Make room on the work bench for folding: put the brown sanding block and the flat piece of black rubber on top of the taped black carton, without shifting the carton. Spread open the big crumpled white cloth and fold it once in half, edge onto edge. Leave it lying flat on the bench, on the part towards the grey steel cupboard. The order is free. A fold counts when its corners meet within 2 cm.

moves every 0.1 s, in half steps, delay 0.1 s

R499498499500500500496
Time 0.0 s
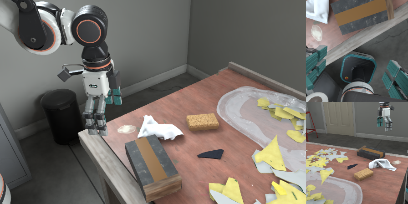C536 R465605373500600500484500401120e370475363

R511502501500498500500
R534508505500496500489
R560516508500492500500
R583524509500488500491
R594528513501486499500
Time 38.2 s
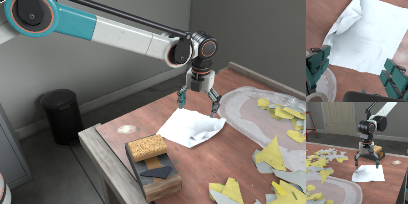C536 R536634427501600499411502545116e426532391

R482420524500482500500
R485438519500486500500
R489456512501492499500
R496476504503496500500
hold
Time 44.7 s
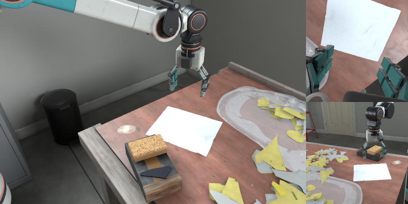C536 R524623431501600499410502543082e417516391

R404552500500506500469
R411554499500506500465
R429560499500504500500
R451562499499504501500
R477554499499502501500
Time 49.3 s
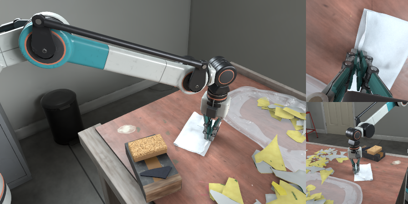C536 R547652406500600500412499547017e435552381

hold
hold
R497484500
R497460500
R497438505500500500512
R496428517
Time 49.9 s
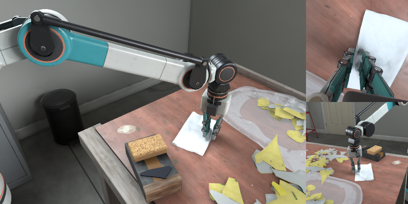C536 R547647406499600500412499547018e434547381

R497432530500500500538
R498444537
R498452540501500499540
R496454547501500499529
R496454547500500500540
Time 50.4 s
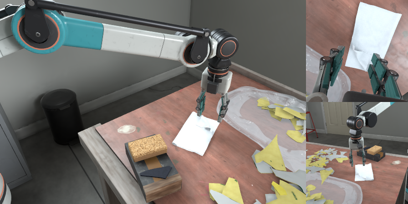C536 R547631416500600501412499548080e431543386

R496456544
R497464535500500500523
R497474524
R498484513
R497492505
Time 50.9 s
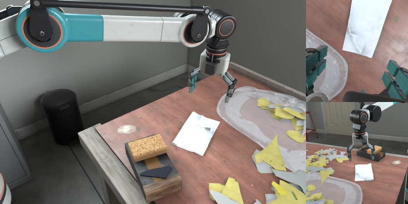C536 R547622426499600500412499548120e431546390

hold
hold
hold
R492504497501492499489
R486512494500484497469
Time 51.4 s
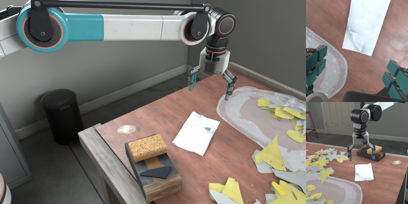C536 R546623426499600501411499545119e431544390

R481518490500478497500
R475524490500472497462
R474528489500468497500
R474528489500466497469
R474528489500466497500
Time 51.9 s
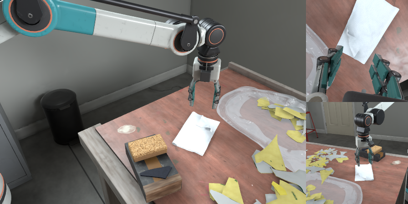C536 R540631424502600501402502520056e427534388

R472528490499468499469
R475528490499468499500
R476528492499468499476
R478536490500472500500
R482544492500478500500
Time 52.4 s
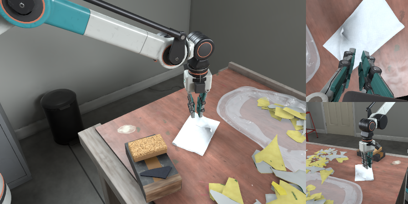C536 R534640422504600501401504489011e426530388

R489550494500488500500
R493552498500496500500
R496540498
R499524499500500500516
R505506493
